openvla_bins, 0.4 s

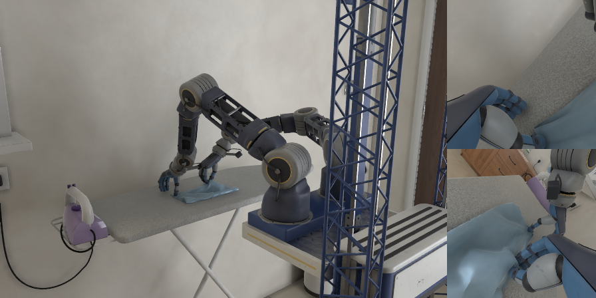R -62 133 1796, -6 96 27, -83 10 -55, 0, tips 13 36 102, 18 49 105, 3 49 104, -11 45 102. L -213 169 1740, -6 94 32, 68 28 -68, 47, tips 12 -10 105, 17 -69 106, 3 -69 105, -10 -69 102. Camera 1498, 0 -97 -25

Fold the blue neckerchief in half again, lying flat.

128 140 136 128 128 128 0 128 128 128 128 128 128 128 128 128 128 128 128 128 128 128 128 128 128 148 128 128 128 128 128 128 128 128 128 128 128 128
